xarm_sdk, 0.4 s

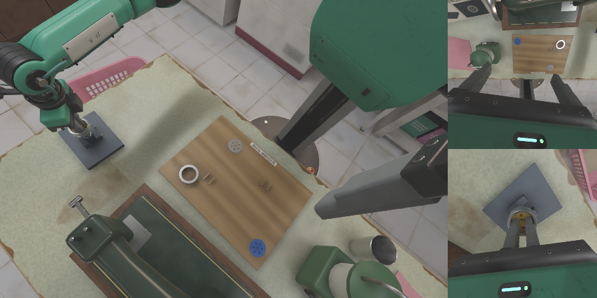R 777 -339 95, 1 -2 -100, -37 -93 1, 12. L 609 186 508, 0 0 -100, 0 -100 0, 110. Camera 692 87 637, -33 -24 -91, -78 61 12
right.set_servo_cartesian([777.2, -339.2, 94.5, 179.4, -1.2, -21.8])
right.set_gripper_position(91)
left.set_servo_cartesian([608.6, 186.4, 508.4, -180.0, 0.1, 0.0])
left.set_gripper_position(850)

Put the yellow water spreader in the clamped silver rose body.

right.set_servo_cartesian([777.2, -339.0, 94.6, 179.4, -1.1, -21.8])
right.set_gripper_position(206)
left.set_servo_cartesian([608.6, 186.4, 508.3, -179.9, 0.0, 0.0])
